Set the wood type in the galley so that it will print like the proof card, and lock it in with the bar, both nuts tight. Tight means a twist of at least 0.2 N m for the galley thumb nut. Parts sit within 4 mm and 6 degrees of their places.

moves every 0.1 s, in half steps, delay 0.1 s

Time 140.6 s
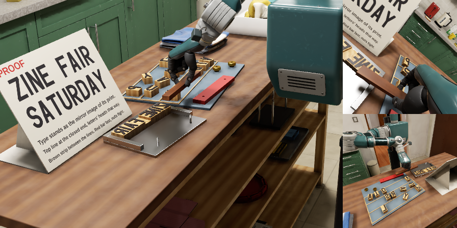C524 R499645621500600499411500546006t515534624i515566625m507545562r490543556l478542551e560580679

R468502423502506500500
R468506423500508500500e404504444
R466500423500508500500
R468500423500508500500
R472504422500506500500
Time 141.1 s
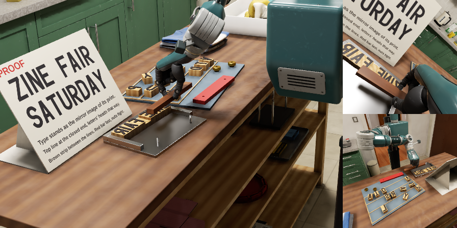C524 R491646603500600500414500551006t515534624i515566625m507545562r490543556l478542551e536580665

R475510427500506500500
R477514438e445510441
R479516455500504502500
R486514470
R494516482
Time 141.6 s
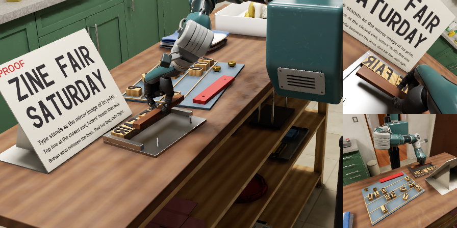C524 R485649588500600500416500555006t515534624i515565625m507545562r490543556l478542551e523584653

R498518491
R499518496
R500516498
R501510496
hold
